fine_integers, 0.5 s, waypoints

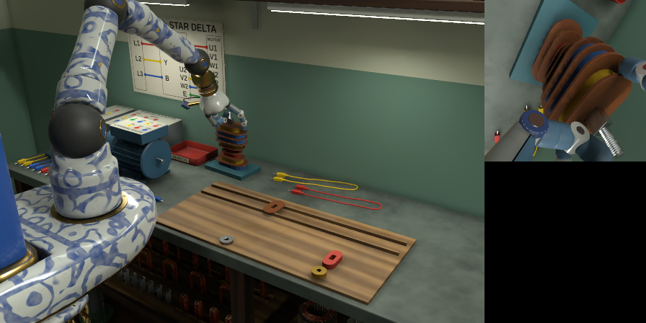R 659 101 150, 40 -4 -92, 91 -6 40, 84, tips 0 28 101, 57 29 146, -52 28 147. Base. Camera -528 -857 693, 73 55 -39, 59 -81 -3
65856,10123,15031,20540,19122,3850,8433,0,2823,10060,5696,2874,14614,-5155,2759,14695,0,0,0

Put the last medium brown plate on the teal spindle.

65799,10086,14856,20542,19125,3857,9135,0,2716,9865,5608,2818,14868,-6320,3465,14551,1,-9,1
